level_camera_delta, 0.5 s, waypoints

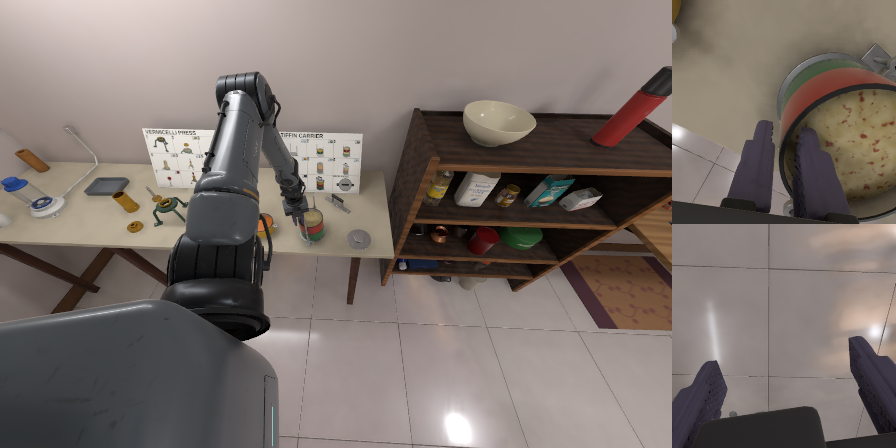R 451 753 -253, 0 100 0, 17 0 -98, 94. L -160 755 604, 0 100 0, 95 0 30, 19. Base. Head 80 52. Camera 1640, 0 79 61, 100 0 0

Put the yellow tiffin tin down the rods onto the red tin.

R500500500 L499483499500499500500 E500500
